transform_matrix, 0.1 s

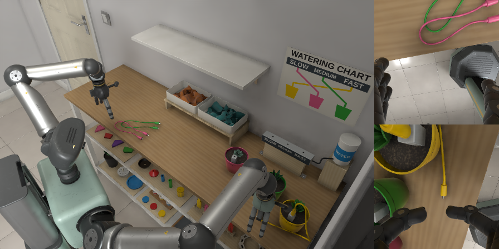R 637 -399 100, 26 5 -96, -86 -44 -25, 24, tips 0 -22 129, 23 100 131, 0 20 131, -23 102 129. L 327 454 168, 0 0 -100, 0 -100 0, 126, tips 0 76 145, 23 -74 147, 0 -74 147, -23 -74 147. Base. Camera 86 -764 1107, 38 63 -68, 85 -53 -3
right matrix: 0.440 -0.860 0.258 0.637 -0.895 -0.443 0.051 -0.399 0.071 -0.254 -0.965 0.100; gripper: 0.024; thumb: 0.000 -0.022 0.129; index: 0.023 0.100 0.131; middle: 0.000 0.020 0.131; ring: -0.023 0.102 0.129
left matrix: 1.000 0.000 -0.002 0.327 0.000 -1.000 -0.001 0.454 -0.002 0.001 -1.000 0.168; gripper: 0.126; thumb: 0.000 0.076 0.145; index: 0.023 -0.074 0.147; middle: 0.000 -0.074 0.147; ring: -0.023 -0.074 0.147
base: 0.000 0.000 0.000

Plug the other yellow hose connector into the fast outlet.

right matrix: 0.392 -0.909 0.141 0.636 -0.920 -0.383 0.084 -0.394 -0.023 -0.163 -0.986 0.083; index: 0.023 0.104 0.128
left matrix: 1.000 0.000 -0.003 0.327 0.000 -1.000 -0.002 0.454 -0.003 0.002 -1.000 0.168
